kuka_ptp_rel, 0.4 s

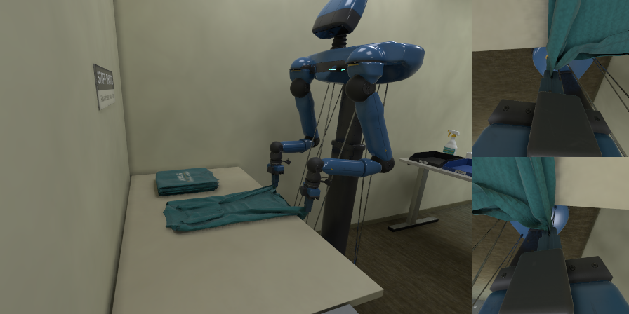R joints -15 -32 127 4 -93 3, 232 -156 29, 1 8 -100, 23 -97 -8, 4. L joints -14 -33 127 5 -93 0, 231 161 31, 0 -8 -100, -23 -97 8, 3. Torso joints 706. Base. Camera 926 1026 571, -34 -90 -27, -94 34 3

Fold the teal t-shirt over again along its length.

R: PTP_REL {A1 -1.05, A2 -0.75, A3 -1.37, A4 -0.60, A5 1.90, A6 11.86}
R: GRIP(5.2)
L: PTP_REL {A1 -0.60, A2 -0.87, A3 -1.63, A4 -0.38, A5 2.32, A6 11.40}
L: GRIP(5.6)
